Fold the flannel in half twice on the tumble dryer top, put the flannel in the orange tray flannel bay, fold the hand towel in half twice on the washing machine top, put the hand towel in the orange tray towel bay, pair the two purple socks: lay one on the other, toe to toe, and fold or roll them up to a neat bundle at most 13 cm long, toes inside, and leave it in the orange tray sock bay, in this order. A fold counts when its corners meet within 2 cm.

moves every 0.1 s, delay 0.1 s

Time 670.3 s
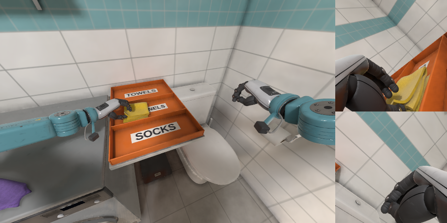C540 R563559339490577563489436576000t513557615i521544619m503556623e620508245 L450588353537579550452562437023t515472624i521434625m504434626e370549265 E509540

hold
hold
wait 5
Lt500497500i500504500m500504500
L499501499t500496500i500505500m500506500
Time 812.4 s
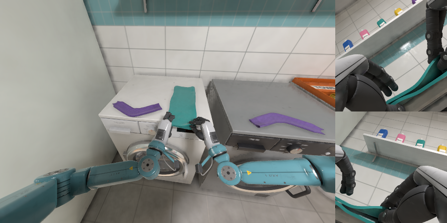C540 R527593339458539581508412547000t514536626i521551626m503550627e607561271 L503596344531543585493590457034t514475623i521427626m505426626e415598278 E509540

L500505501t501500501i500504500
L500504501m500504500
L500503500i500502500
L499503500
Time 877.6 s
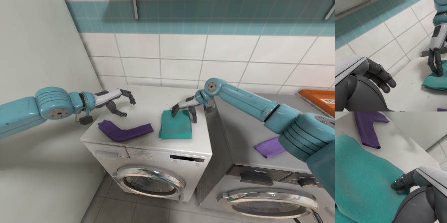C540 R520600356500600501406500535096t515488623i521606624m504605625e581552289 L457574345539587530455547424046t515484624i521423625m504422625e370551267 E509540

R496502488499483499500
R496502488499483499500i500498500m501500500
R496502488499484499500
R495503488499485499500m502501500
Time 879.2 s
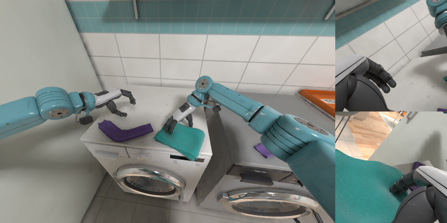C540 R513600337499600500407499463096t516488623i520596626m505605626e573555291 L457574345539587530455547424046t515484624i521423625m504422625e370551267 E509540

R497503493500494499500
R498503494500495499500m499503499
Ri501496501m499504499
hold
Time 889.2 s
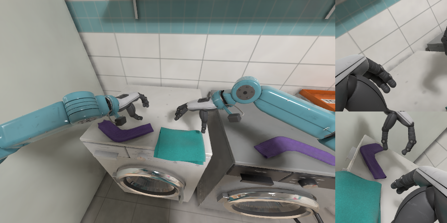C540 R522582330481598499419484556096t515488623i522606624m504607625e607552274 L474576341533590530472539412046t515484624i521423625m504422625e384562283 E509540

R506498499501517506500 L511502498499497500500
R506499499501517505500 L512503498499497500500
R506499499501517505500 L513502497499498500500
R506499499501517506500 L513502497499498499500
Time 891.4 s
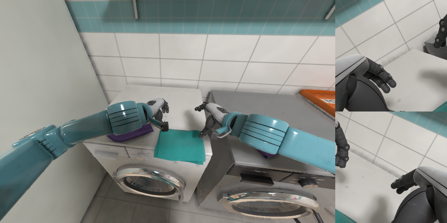C540 R531580330468588534504466594096t515488623i522606624m504607625e613562264 L496580336530591528485534407046t515484624i521423625m504422625e409571298 E509540

B471504500
B457506500
B449507500
B446507500
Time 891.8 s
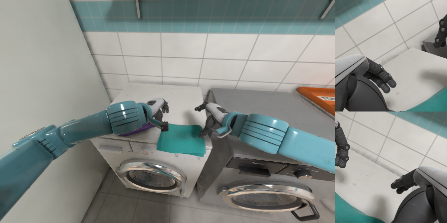C540 R531580330468588534504466594096t515488623i522606624m504607625e612562262 L496580336530591528485534407046t515484624i521423625m504422625e408571295 E509540

B448507500
B456506500
B470504500
B486502500
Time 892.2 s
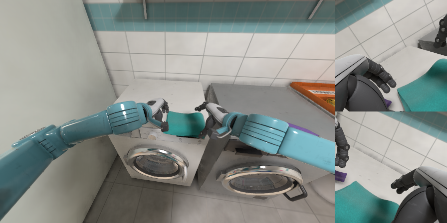C540 R531580330468588534504465594096t515488623i522606624m504607625e613562265 L496579337531591529485534407046t515484624i521423625m504422625e409572298 E509540

hold
hold
hold
hold
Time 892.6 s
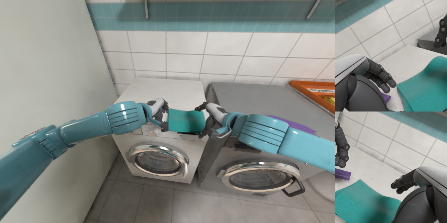C540 R531580330468588534504466594096t515488623i522606624m504607625e613562265 L496580336530591528485534407046t515484624i521423625m504422625e409571298 E509540

hold
hold
hold
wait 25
R500502498502500500500t500508502i500498501m500497500 L501502498502500500500t500503500i500497500m500497500
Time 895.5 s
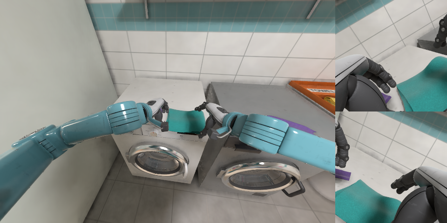C540 R531580330468588534504465594096t515488623i522606624m504607625e613562265 L496580336530591529485534407046t515484624i521423625m504422625e409571298 E509540

R500505495504501500500t500514502i500492501m500491500 L501505496504500499500t500506500i500494500m500494500
R500509492506502499500t500516501i500489501m500488500 L502509494506500499500
R500512491509502499500i500487500m500488500 L503513492509501499500
R500515490511502499500t500503500i500495500m500490500 L504516491512501498500
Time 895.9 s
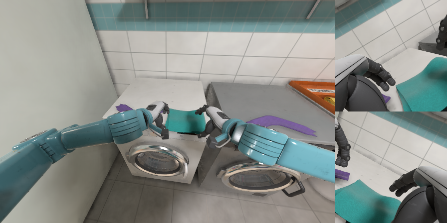C540 R531583327470585543506457590076t516504624i521594625m504595625e613567262 L497583334532588537485543411057t515489624i521417625m504417625e408575295 E509540

R501517489513502499500t499501500i500495500m500495500 L504517491513501498500
R501518490514503499500i500497500m500497500 L504518492513500497500
R501519492514503499500 L505520493514500497500
R500519495514503499500t500501500m500499500 L505521495514500498500e498517485
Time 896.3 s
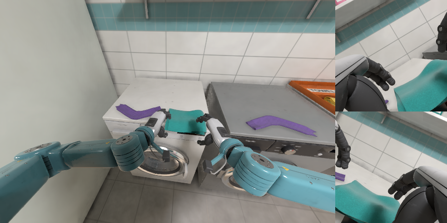C540 R531590324473576559508440580070t515504624i521589625m504590625e613577255 L498590332535578553487560421058t515490624i521417625m504417625e406584289 E509540

R501519497514502499500m500499500 L506520497514501498500
R502519499514502499500e497516486 L506520498514501497500
R503519501515502498500 L506521498515500497500
R503518503515502498500 L506521500514500498500
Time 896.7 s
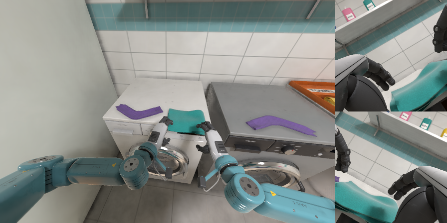C540 R532598324476562575509425565069t515505624i521589625m504589625e611585249 L501599331538564567489575435058t515490624i521417625m504417625e407591282 E509540

R503519503514502498500 L506520500513500498500
R502517503512502498500 L504518501512500498500
R502515504510501498500 L503516501511500498500
R502511504508501499500 L502512501508500499500
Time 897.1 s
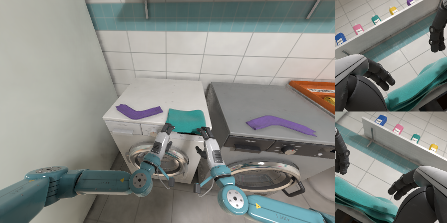C540 R534604326480548585508414551069t515505624i521589625m504589625e608590245 L503606332539550577491586450058t515490624i521417625m504417625e409596278 E509540

R501508503505501499500 L502507501505500499500e504502500
L501503501
R500501501501500500500 L500501500
R500500500 L500500500500500500500
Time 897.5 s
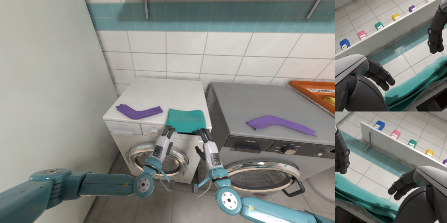C540 R534606327481544588508412546069t515505624i521589625m504589625e607592245 L504608332540546580492588453058t515490624i521417625m504417625e410597278 E509540

L500500500
Rt500497500i500503500m500503500 Lt500502500i500498500m500498500
R500499502t500491500i500509500m500509500 L499499502t500508500i500492500m500492500
R499497503t500491500i500509500m500509500 L498498504t500513500i500487500m500487500
R498497504m500507500 L497496504t500516500i500484500m500483500
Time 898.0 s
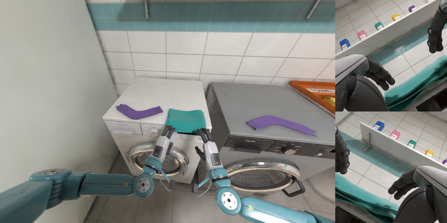C540 R534606327481544588508412546079t515500625i521594626m504594626e607592245 L503607332540546580492588454067t515494624i521412625m504412625e410597278 E509540

R498497504 L497496504t500512500m500488500
R498498504 L497496504t500507500
R498498503 L498497504
R499499502 L499498503
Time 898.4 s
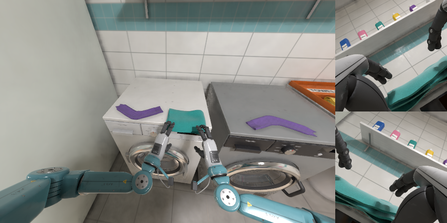C540 R533605329480544588508412546088t515495624i521598625m504599625e606592246 L502606334540546580492588454095t515508624i521398625m504398625e409595279 E509540

R500499501499500500500
hold
R500500500
hold
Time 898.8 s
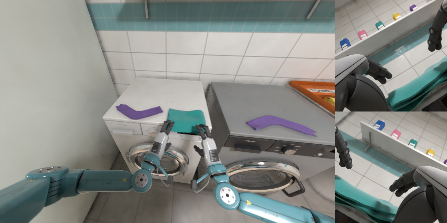C540 R533605329481545587508412547088t515495624i521598625m504599625e606592247 L502606335540546580492588454095t515509624i521398625m504398625e408595279 E509540

L500501501
L501501503
L502500505
L502499506
L501499506
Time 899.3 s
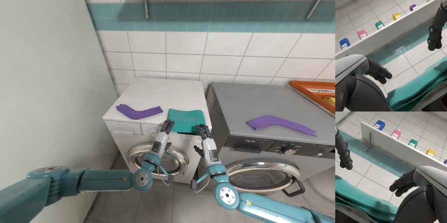C540 R533605329481545587508412547088t515495624i521598625m504599625e606592247 L503606336540546580492588454095t515509624i521398625m504398625e409595279 E509540

L501500506
L501500505
L501500505
L501500506
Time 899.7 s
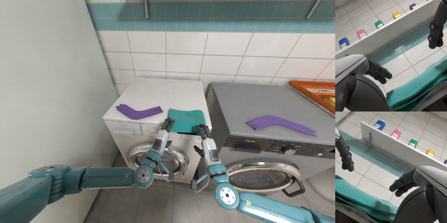C540 R533605329480545587508412547088t515495624i521598625m504599625e606592247 L503606338540546580492588454095t515509624i521398625m504398625e410595280 E509540

L501500506
L501500506
L502500505
L502500505
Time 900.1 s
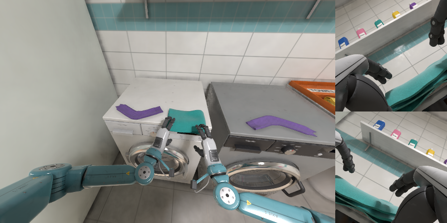C540 R533605329480545587508412547088t515495624i521598625m504599625e606592247 L503606341540546580492588454095t515509624i521398625m504398625e411595281 E509540

L501500506e502497505
L501499506
L501499505
L502500505
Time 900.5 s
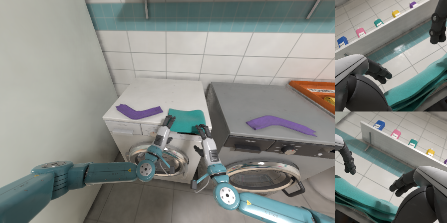C540 R533605329480545587508412547088t515495624i521598625m504599625e606592247 L504605343540546580492588454095t515509624i521398625m504398625e411594283 E509540

L502500506
L502500506
L501500506
L501500506
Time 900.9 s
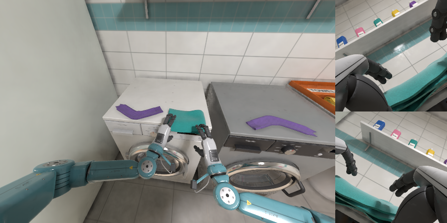C540 R533605329480545587508412547088t515495624i521598625m504599625e606592247 L505605346540546580492588454095t515509624i521398625m504398625e413594283 E509540

L501500506
L501500506
L502500505
L502500505
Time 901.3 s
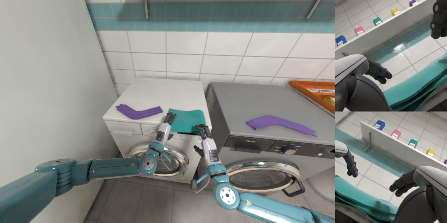C540 R533605329481545587508412547088t515495624i521598625m504599625e606592247 L505605348540546580492588454095t515509624i521398625m504398625e414593284 E509540

L502500506
L501500506
L501500505
L501500505
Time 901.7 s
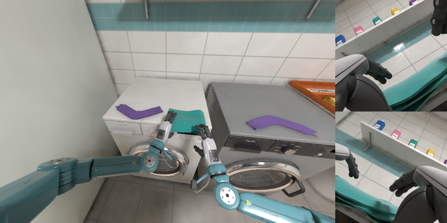C540 R533605329480545587508412547088t515495624i521598625m504599625e606592247 L506605351540546580492588454095t515509624i521398625m504398625e415593285 E509540

L501500505501500500500
L501499504
hold
L500500501
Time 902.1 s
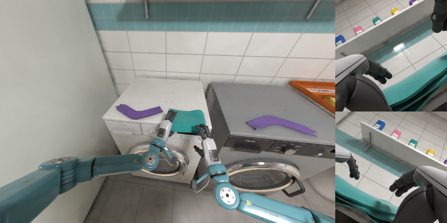C540 R533605329480545587508412547088t515495624i521598625m504599625e606592247 L506605353540545580492589454095t515509624i521398625m504398625e415593286 E509540

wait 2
Rt500497500i500503500m500503500
R500500502t500496500i500504500m500504500
R500501503m500503500
R501501505e500497505
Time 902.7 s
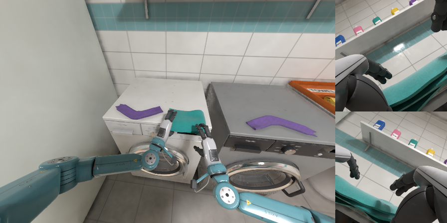C540 R533605330480545587508412547095t515492624i521602625m504602626e606592247 L506605353540545580492589454095t515509624i521398625m504398625e415593286 E509540

R501501506 L501499499
R501500506
R501501505
R501501506 L500500500499500500500
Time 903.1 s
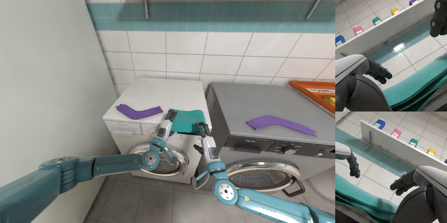C540 R533605332480545587508412547095t515492624i521602625m504602626e606591249 L507605352540545580492589454095t515509624i521398625m504398625e416593286 E509540

R501501506
R501501506501500500500
R501500506
R501500506
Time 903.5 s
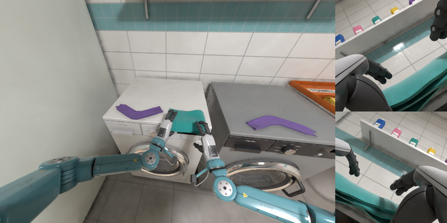C540 R534606335480544588508412546095t515492624i521602625m504602626e605591249 L507605352540546580492588454095t515509624i521398625m504398625e415593286 E509540

R502501505 L500499499
R502501505
R501500506
R501500506
